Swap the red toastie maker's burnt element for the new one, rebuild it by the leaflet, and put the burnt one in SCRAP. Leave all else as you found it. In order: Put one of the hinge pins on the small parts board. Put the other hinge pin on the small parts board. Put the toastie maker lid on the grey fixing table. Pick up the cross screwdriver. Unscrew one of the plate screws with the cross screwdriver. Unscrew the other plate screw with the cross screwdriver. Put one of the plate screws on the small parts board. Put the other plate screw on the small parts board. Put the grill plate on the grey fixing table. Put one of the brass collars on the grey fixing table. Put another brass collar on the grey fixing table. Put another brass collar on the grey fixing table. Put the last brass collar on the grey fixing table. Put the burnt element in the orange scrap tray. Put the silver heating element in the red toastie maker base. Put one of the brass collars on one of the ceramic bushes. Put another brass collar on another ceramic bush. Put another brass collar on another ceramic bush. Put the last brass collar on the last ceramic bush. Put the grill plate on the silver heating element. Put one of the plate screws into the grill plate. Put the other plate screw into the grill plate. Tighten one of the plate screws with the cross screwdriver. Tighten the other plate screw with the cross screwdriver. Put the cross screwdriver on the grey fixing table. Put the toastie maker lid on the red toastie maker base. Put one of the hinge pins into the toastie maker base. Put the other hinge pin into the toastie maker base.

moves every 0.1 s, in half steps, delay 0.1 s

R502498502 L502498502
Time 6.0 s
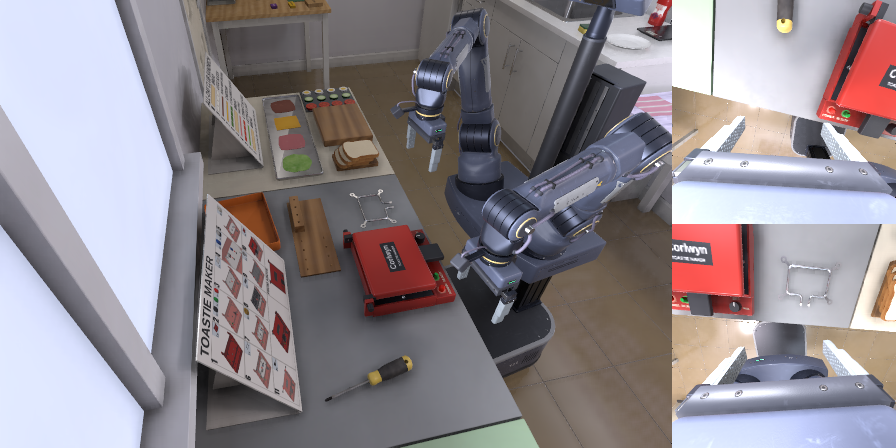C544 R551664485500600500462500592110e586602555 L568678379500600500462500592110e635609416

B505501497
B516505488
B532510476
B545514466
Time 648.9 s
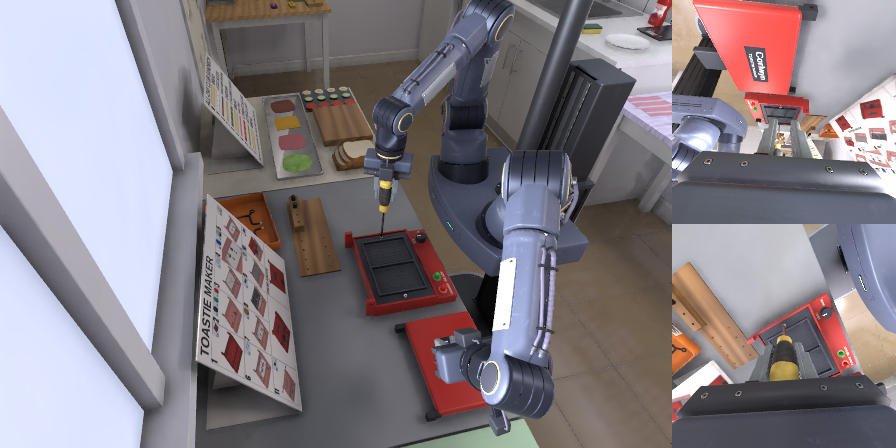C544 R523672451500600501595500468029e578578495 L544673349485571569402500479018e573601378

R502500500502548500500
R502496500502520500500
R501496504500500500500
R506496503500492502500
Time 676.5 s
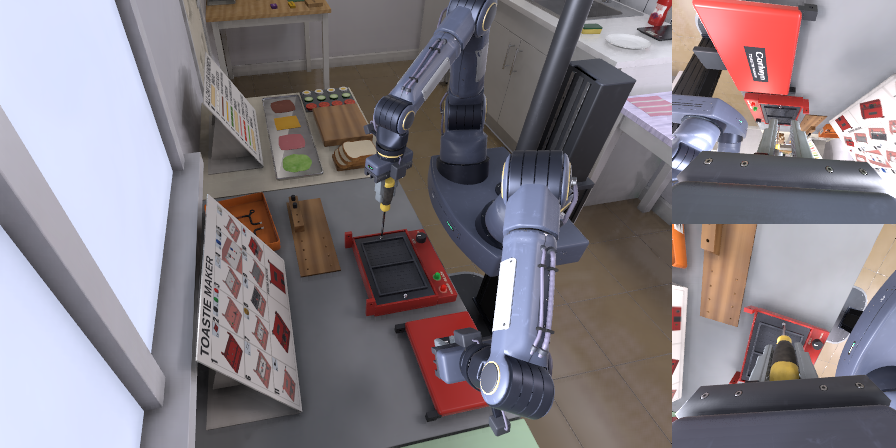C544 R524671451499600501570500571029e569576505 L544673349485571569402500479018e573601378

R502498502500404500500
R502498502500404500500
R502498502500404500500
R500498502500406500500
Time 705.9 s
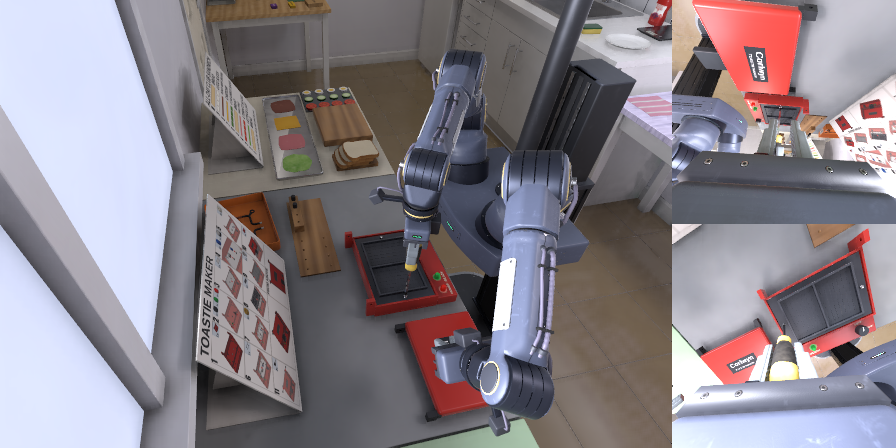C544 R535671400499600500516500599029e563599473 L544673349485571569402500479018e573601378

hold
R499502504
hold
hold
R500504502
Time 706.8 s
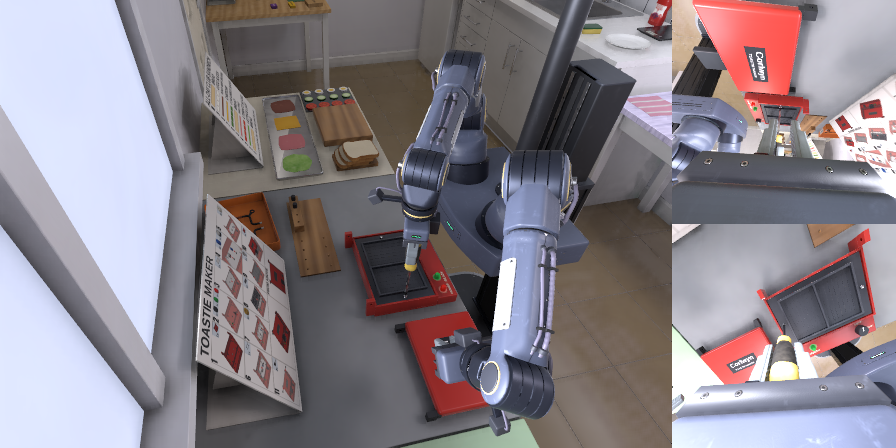C544 R534671400500600500516500599029e563599473 L544673349485571569402500479018e573601378

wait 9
R501504504
hold
R501502504
hold
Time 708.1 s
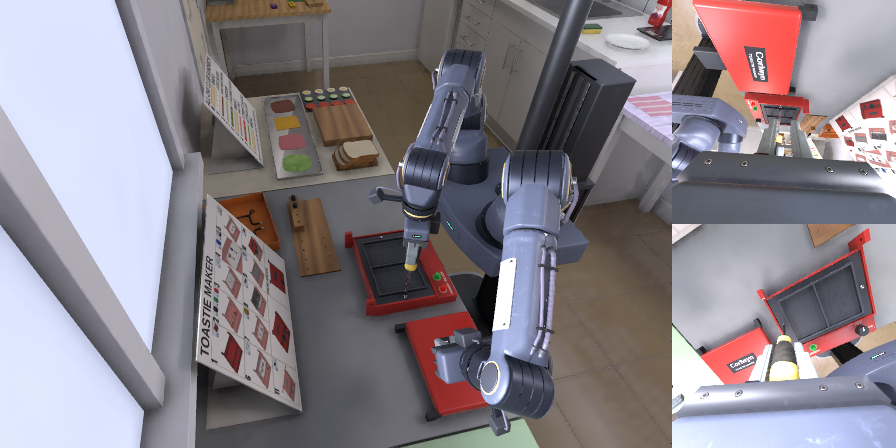C544 R534671400500600500516500599029e563598473 L544673349485571569402500479018e573601378

hold
hold
R502504502
hold
R502502502
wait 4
R502496502
R504494503500500502500
R504492503
R504492503500500502500
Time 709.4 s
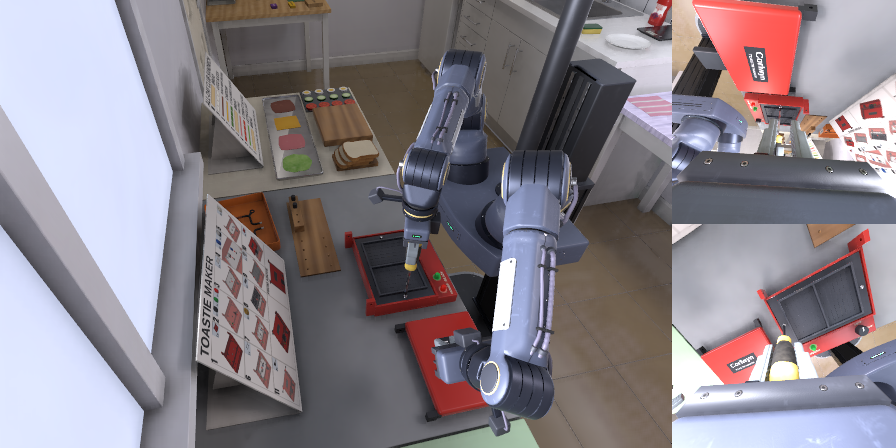C544 R535671400499600500516500599029e563598473 L544673349485571569402500479018e573601378

R503494505500500502500
hold
R502498502
hold
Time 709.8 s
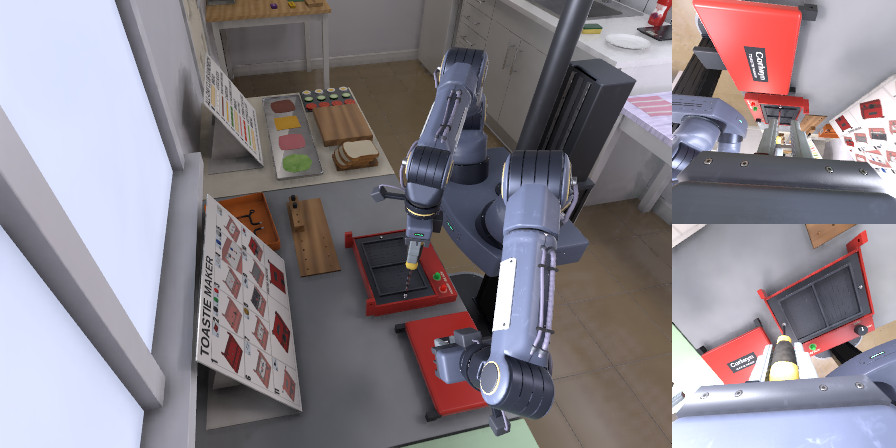C544 R535670401498600500515500599029e564598473 L544673349485571569402500479018e573601378

hold
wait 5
R502496502
R502494502
R501492504
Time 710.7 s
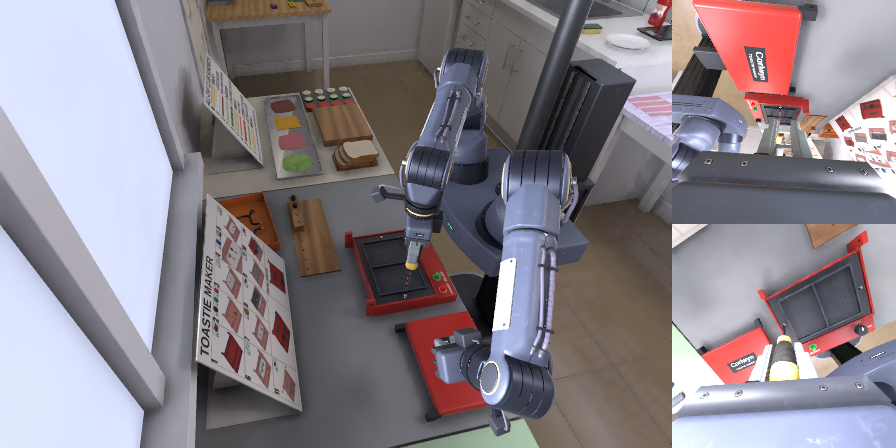C544 R535670400498600500516500599029e564598473 L544673349485571569402500479018e573601378

R501492504
hold
R502496502
hold
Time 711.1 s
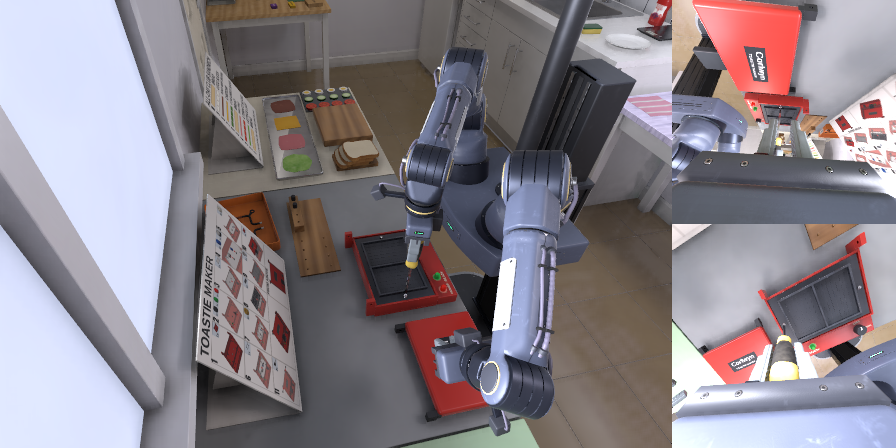C544 R535669400498600500516500599029e564598473 L544673349485571569402500479018e573601378

hold
R502498502500480500500
R502498502500446500500
R502498502500422500500
R502498502500414500500
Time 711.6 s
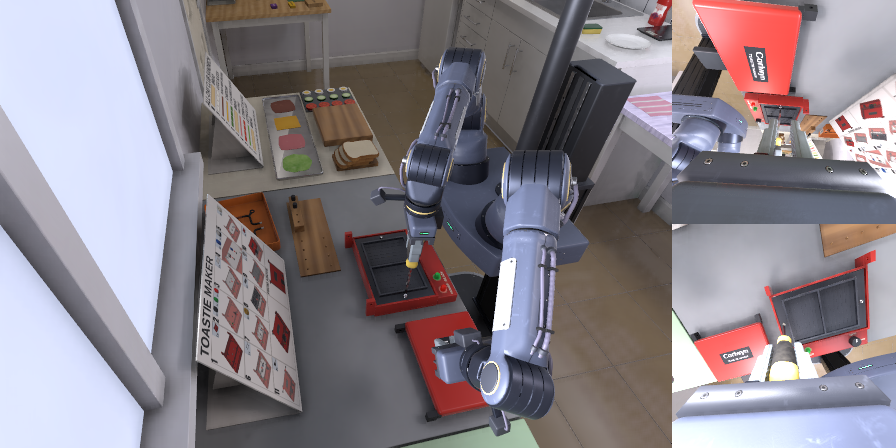C544 R535669400498600500484500599029e562598474 L544673349485571569402500479018e573601378

R502498502500408500500
R502496502500410500500
R504496503500410500500
R502498502500412500500
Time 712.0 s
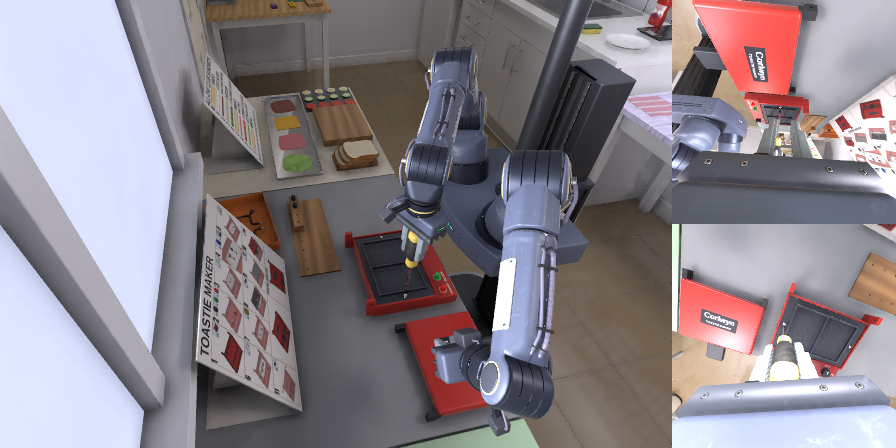C544 R535668400499600499428500570029e558598476 L544673349485571569402500479018e573601378

R502498502500410500500
R502498502500412500500
R501498504498410500500
R501498504498408500500
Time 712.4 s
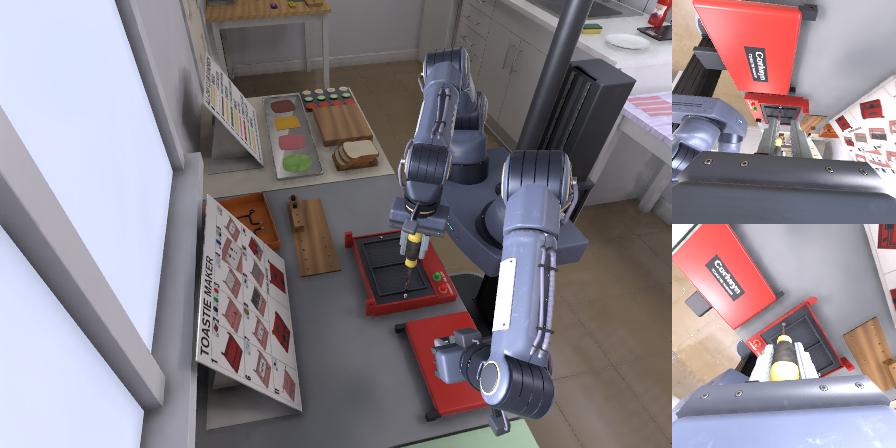C544 R535668401500600498401500513029e554599477 L544673349485571569402500479018e573601378

R502498502500408500500
R502498502500410500500
R502498502500410500500
R502498502500410500500
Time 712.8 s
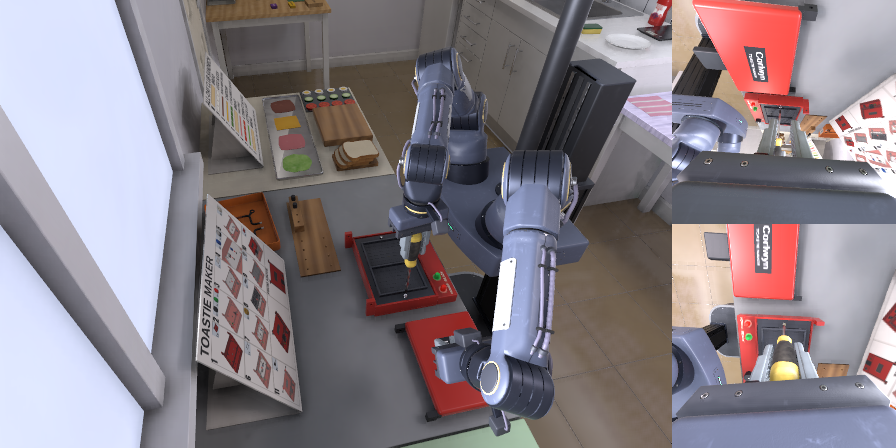C544 R535668401501600499413501450029e550601478 L544673349485571569402500479018e573601378

R502498502500410500500
R502498502500408500500
R501498504498408500500
R501498504498408500500
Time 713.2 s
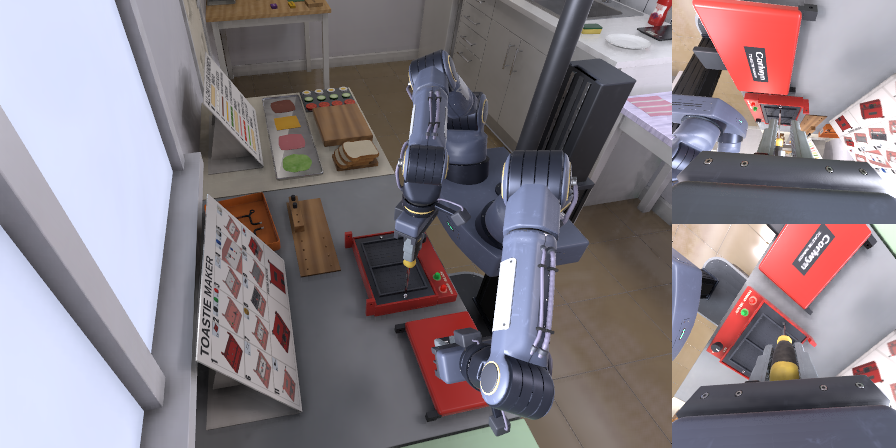C544 R535668401502600500460501408029e547603478 L544673349485571569402500479018e573601378

R502498502500430500500
R506498503500466502500
hold
R501498504498498500500
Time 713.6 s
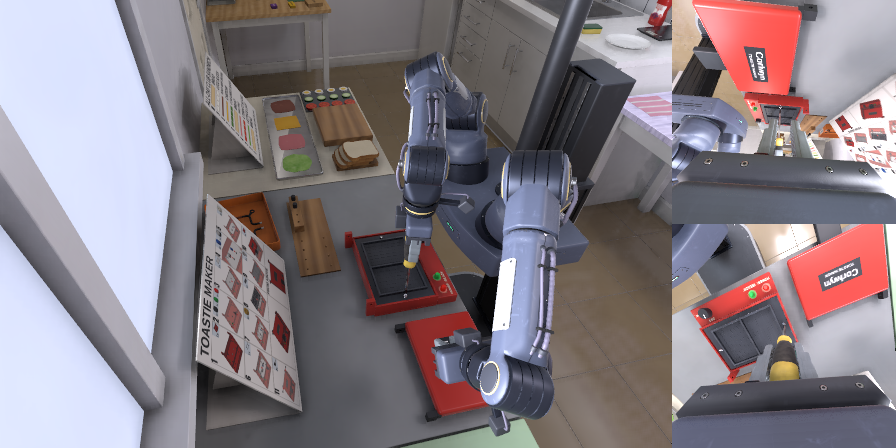C544 R535668401501600500491500400029e546603478 L544673349485571569402500479018e573601378

hold
hold
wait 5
R503498505
hold
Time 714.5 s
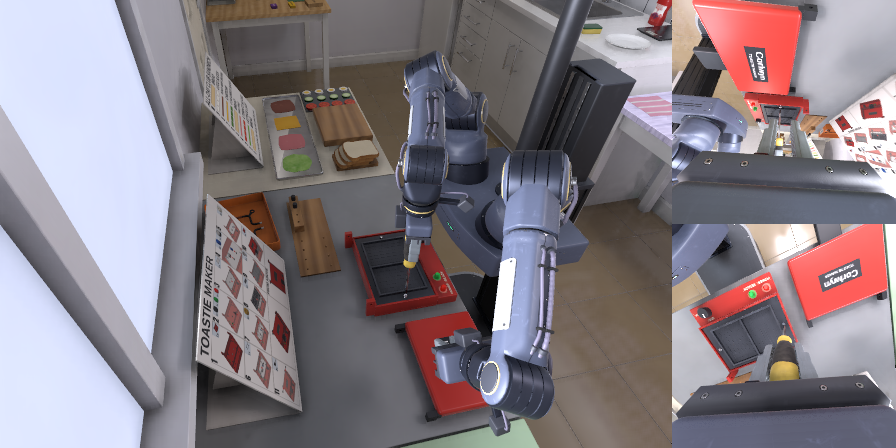C544 R535669401502600500491500400029e546603479 L544673349485571569402500479018e573601378

hold
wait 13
R499498504
R500500502
R500504502
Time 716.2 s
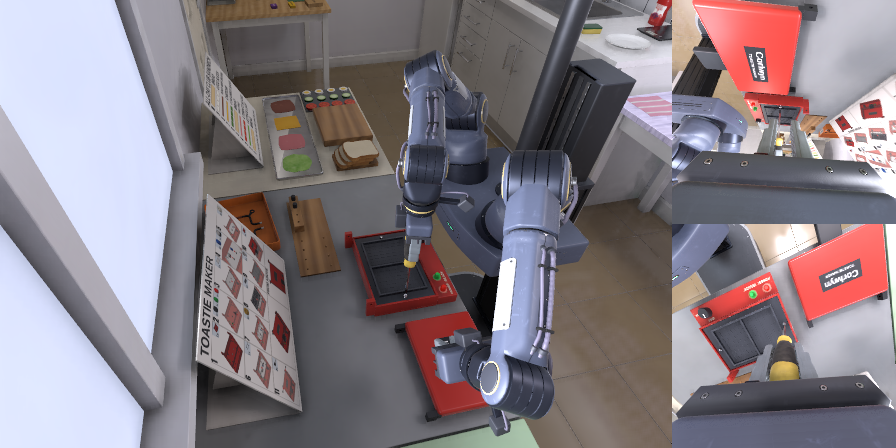C544 R535669401502600500491500400029e546603479 L544673349485571569402500479018e573601378

R502506502
R501504504
R501504504
R504504503
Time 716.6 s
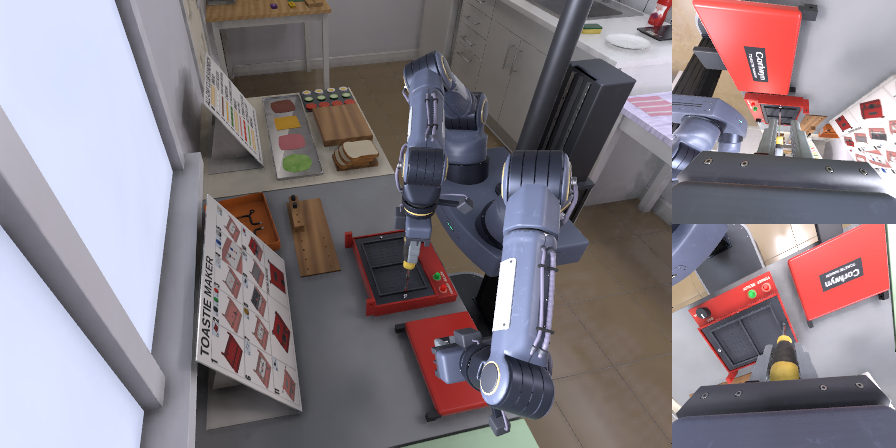C544 R535670401502600500491500400029e546603479 L544673349485571569402500479018e573601378

R504504503
R504504503
R501504504
R501504504
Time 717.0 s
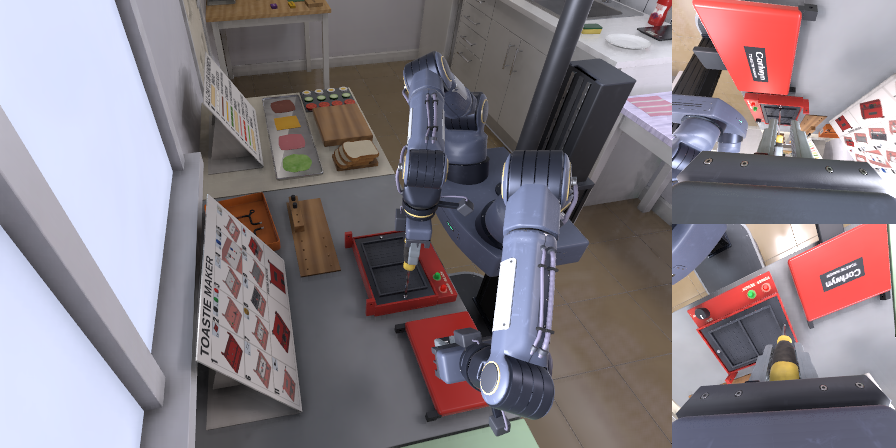C544 R535671401502600500491500400029e545603479 L544673349485571569402500479018e573601378

R501506504
R502498502
hold
hold
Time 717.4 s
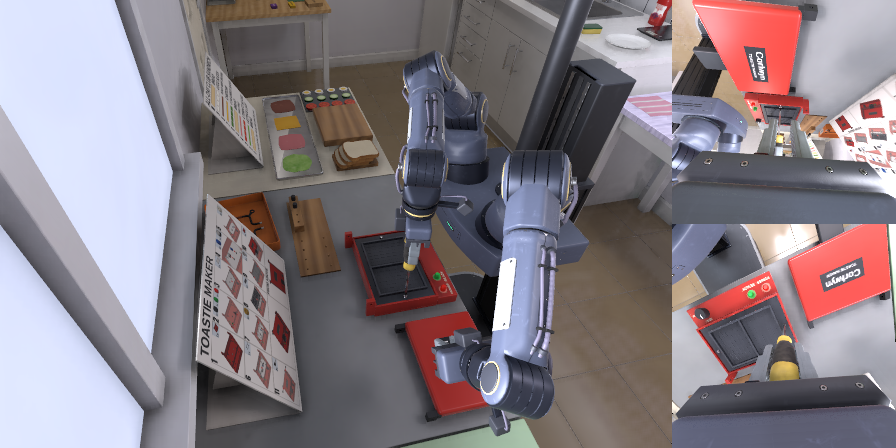C544 R535671401502600500491500400029e545604479 L544673349485571569402500479018e573601378

R502498502
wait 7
R502500502
R502502502
R502504502
R502504502500504500500
R502504502500510500500
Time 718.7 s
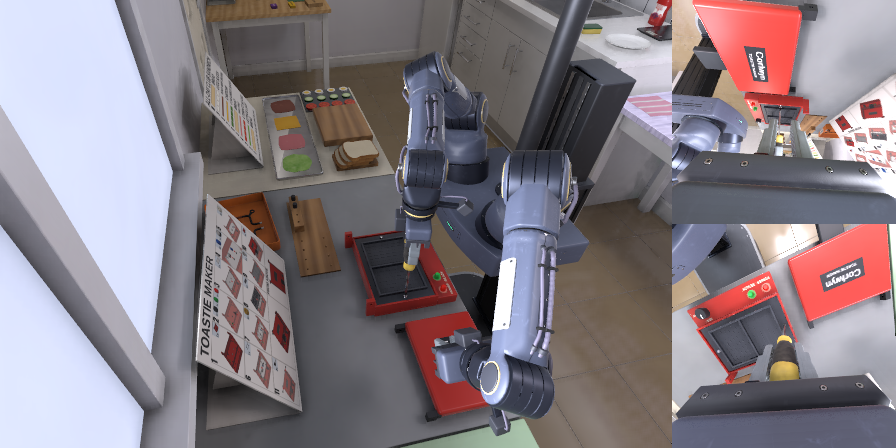C544 R535671401502600500490500400029e546604478 L544673349485571569402500479018e573601378

R502504502500516500500
R502504502500518500500
R502502502500518500500
R502502502500516500500
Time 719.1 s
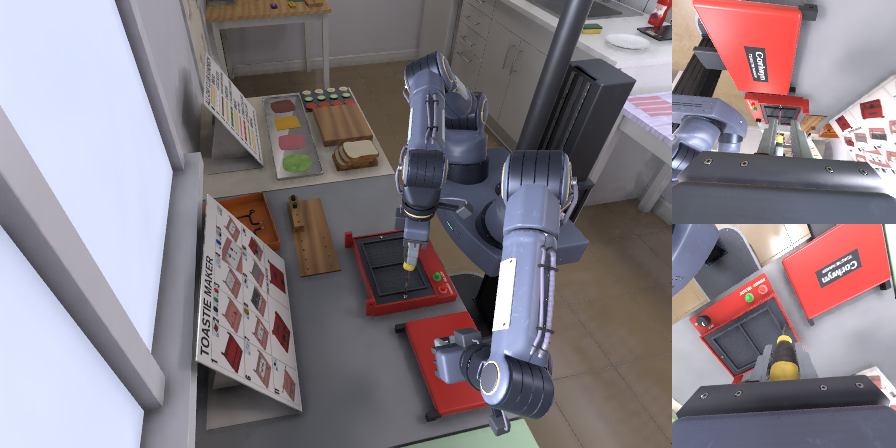C544 R535671401502600500479500402029e546604478 L544673349485571569402500479018e573601378

R501502506498516500500
R501502506498518500500
R502502502500518500500
R502502500502518500500
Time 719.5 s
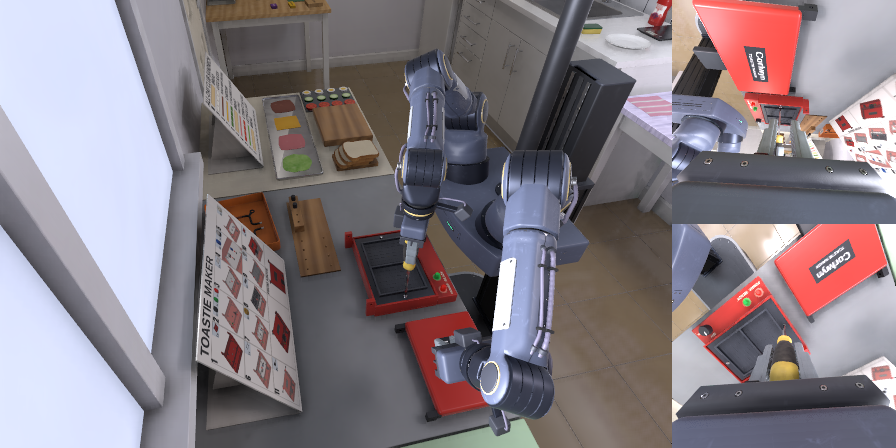C544 R535671401502600499468500405029e546603479 L544673349485571569402500479018e573601378

R502502502500518500500
R502502502500518500500
R502502502500518500500
R504502503500516502500
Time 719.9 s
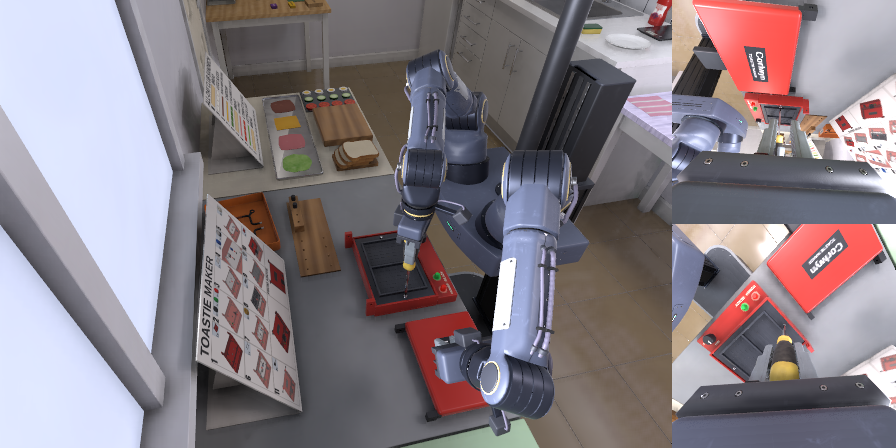C544 R535671401502600499456500410029e547603478 L544673349485571569402500479018e573601378

R504502503500518502500
R502502502500518500500
R500502502500518498500
R502502502500518500500
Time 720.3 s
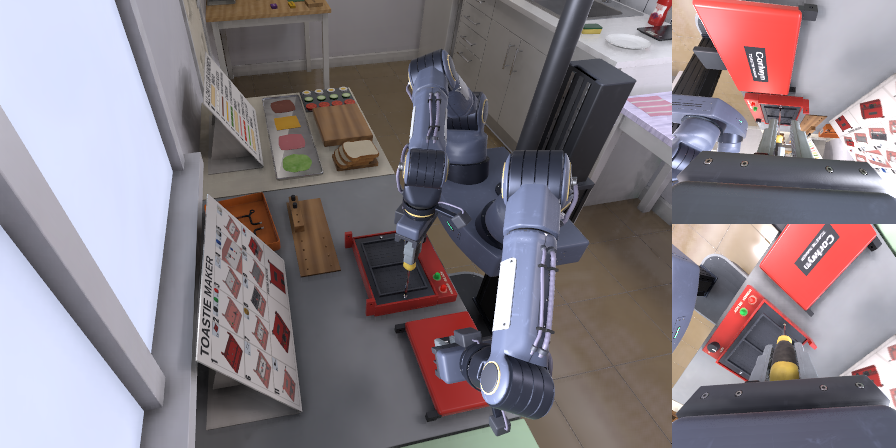C544 R535671401502600499445500416029e548602478 L544673349485571569402500479018e573601378

R502502502500516500500
R501502506498516500500
R501502504498518500500
R502502502500518500500
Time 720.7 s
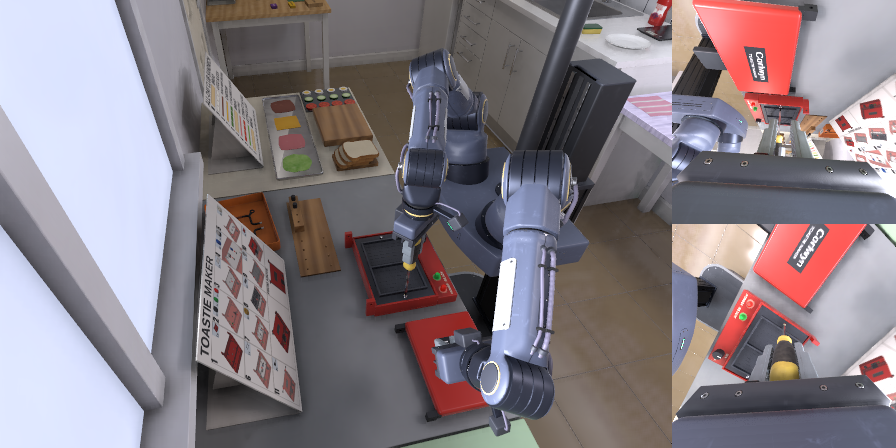C544 R535671401502600498436500423029e548601479 L544673349485571569402500479018e573601378

R502502500502518500500
R502502502500518500500
R502502502500518500500
R502502502500518500500
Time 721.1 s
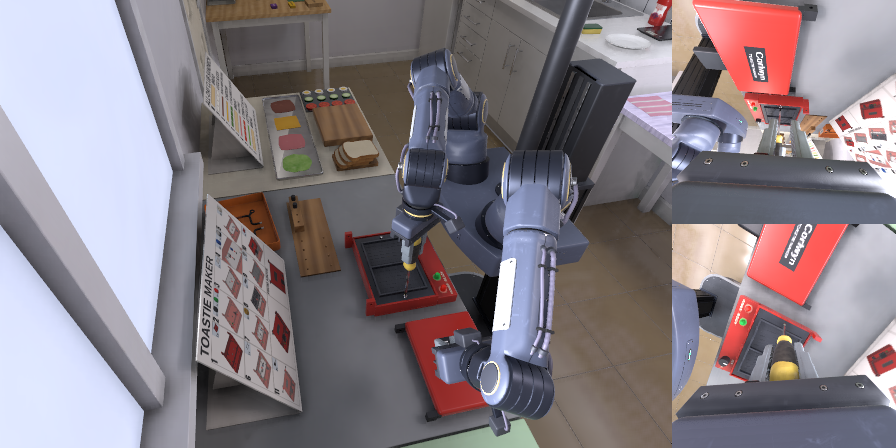C544 R535671401502600499427500432029e549601478 L544673349485571569402500479018e573601378

R502502502500518500500
R502500502500516500500
R502502502500516500500
R502502502500518500500
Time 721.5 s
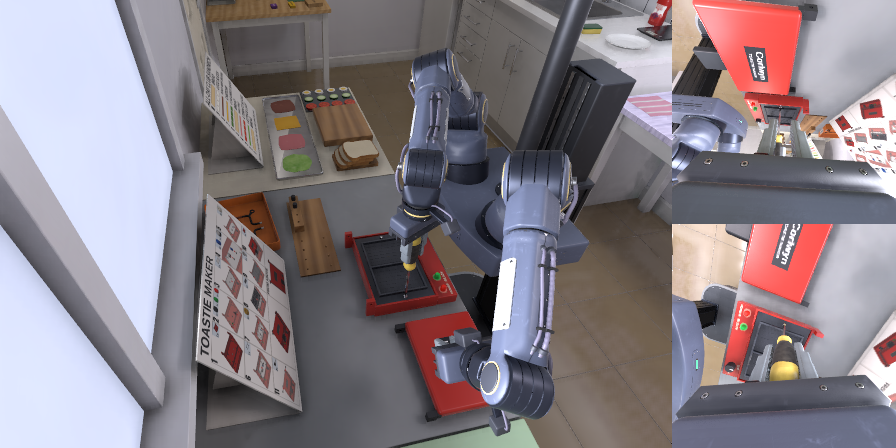C544 R535671401502600499419501441029e550601478 L544673349485571569402500479018e573601378

R501502506498518500500
R501502504498518500500
R502502502500518500500
R502502500502518500500
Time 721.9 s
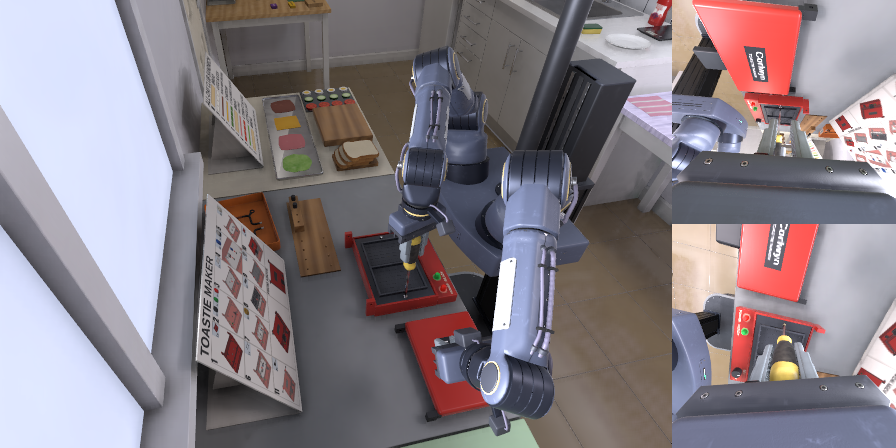C544 R535671401502600498412500452029e550600478 L544673349485571569402500479018e573601378

R502502502500516500500
R502502502500516500500
R502502502500518500500
R502502502500518500500
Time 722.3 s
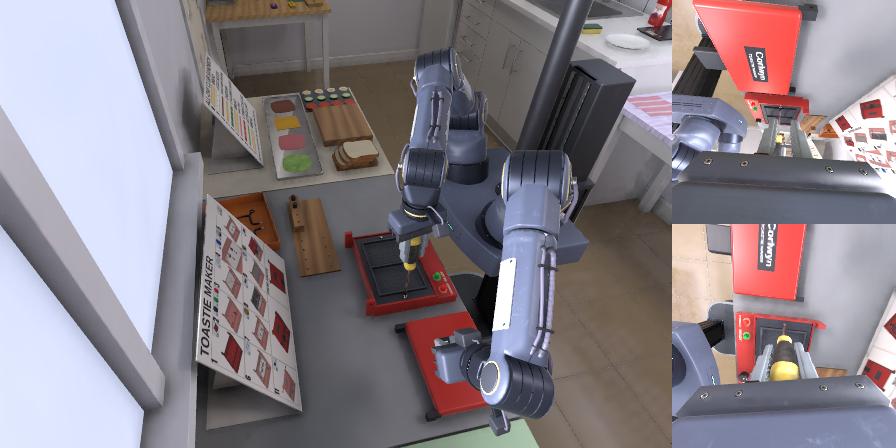C544 R535671401501600498407501463029e551600478 L544673349485571569402500479018e573601378

R502502502500518500500
R504502503500518502500
R504502503500516502500
R501502504498516500500
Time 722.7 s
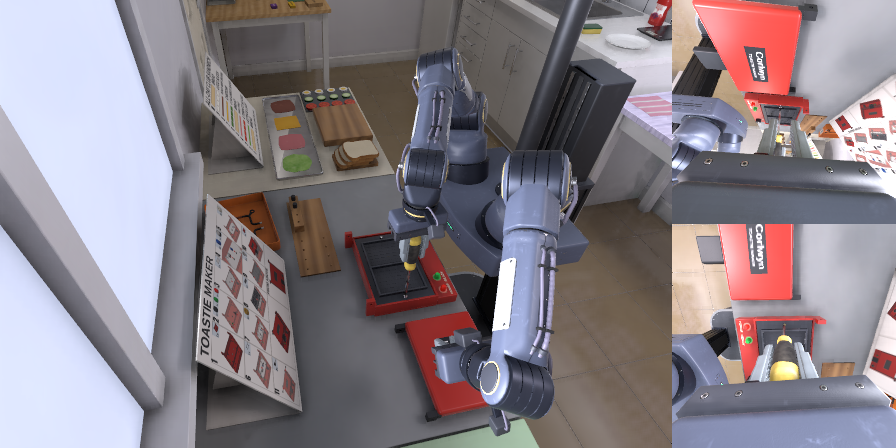C544 R535671401500600498403500474029e552600477 L544673349485571569402500479018e573601378

R501502504498518500500
R502502502500518500500
R502502502500518500500
R502502502500518500500
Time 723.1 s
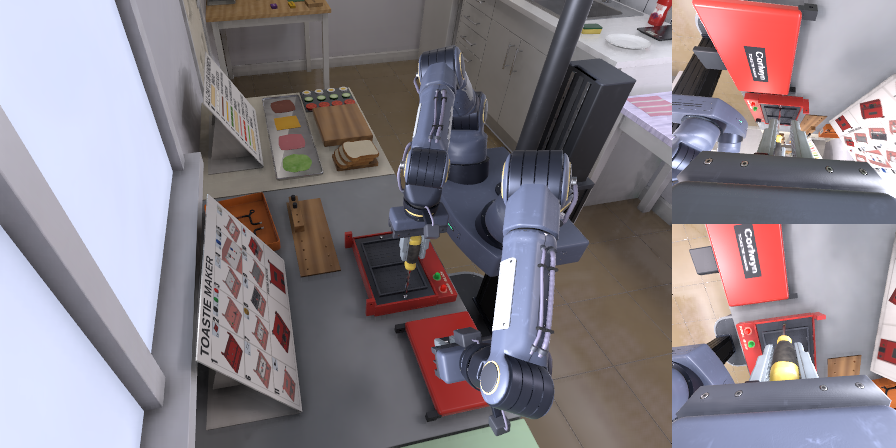C544 R535671401500600498401500486029e553599477 L544673349485571569402500479018e573601378

R502502502500518500500
R502502502500516500500
R502502502500516500500
R502502502500518500500
